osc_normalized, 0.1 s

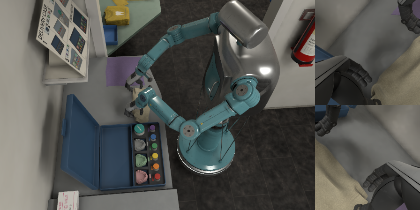R 542 -80 47, -20 -2 -98, 98 9 -20, 40, tips 15 19 124, 21 74 125, 4 74 125. L 545 101 50, -21 2 -98, -97 8 21, 40, tips 15 -19 125, 21 -74 126, 4 -74 126. Base. Camera 523 939 1454, -6 -54 -84, -100 6 4

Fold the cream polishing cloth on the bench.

[-0.010, -0.005, 0.040, 0.000, 0.000, 0.000, 0.17, 0.000, 0.000, 0.000, 0.000, 0.000, 0.000, 0.000, 0.000, 0.000, -0.001, 0.012, 0.053, 0.000, 0.000, 0.000, 0.17, 0.000, 0.000, 0.000, 0.000, 0.000, 0.000, 0.000, 0.000, 0.000, 0.000, 0.000, 0.000]
